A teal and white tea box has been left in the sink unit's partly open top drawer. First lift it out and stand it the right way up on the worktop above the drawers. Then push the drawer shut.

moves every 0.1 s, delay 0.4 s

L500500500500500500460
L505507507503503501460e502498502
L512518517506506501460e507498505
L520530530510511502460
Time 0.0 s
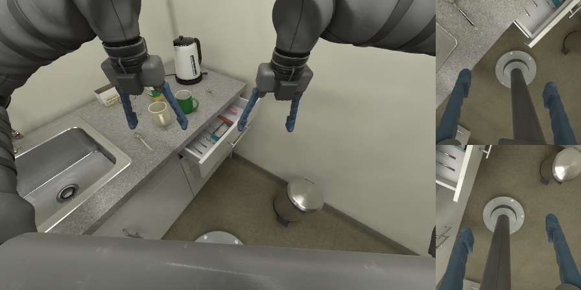C552 R533577326500600500600500498124e613519303 L459572323500600500600500499124e383538311

L526539538513514503460
L529544543516516503460
L532546545517517503463
L532547546518517503500e522511515
L532546546517517503500e522504513
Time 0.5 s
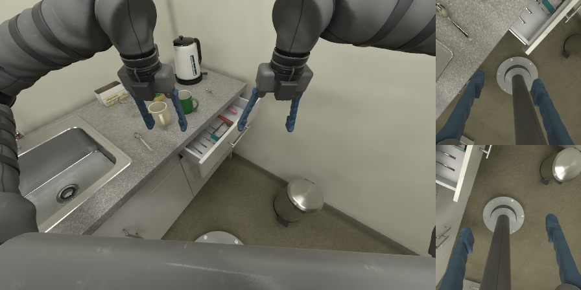C552 R533577326500600500600500498124e613519303 L465580331498600509599503489060e386538314

L532546546517517503500e522499512
L533546546517518503500e524496512
L533546546518518503500e527494512
L533546546518518503500e529497512
L531546545517517502500e530501512
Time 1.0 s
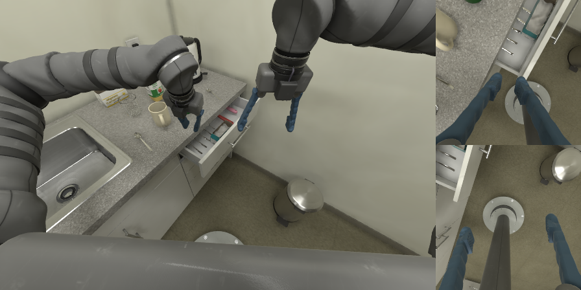C552 R533577326500600500600500498124e613519303 L478600351498595532593514467023e396541321

L529546544515516502500e531505512
L525545542513513502500e529511511
L520543539510510501500e524519509
L514539534507506500500e518525507
L509535529504504500500e512527505
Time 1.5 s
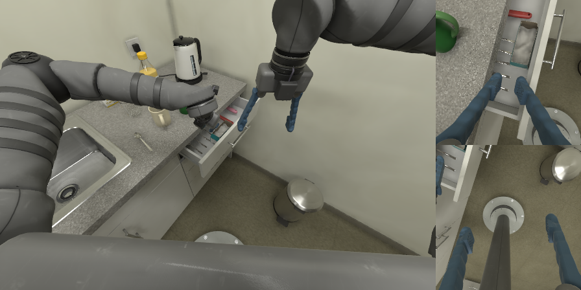C552 R533577326500600500600500498124e613519303 L491619370504584554582528450023e409540327

L505526521
L502516512
L500506505
hold
hold
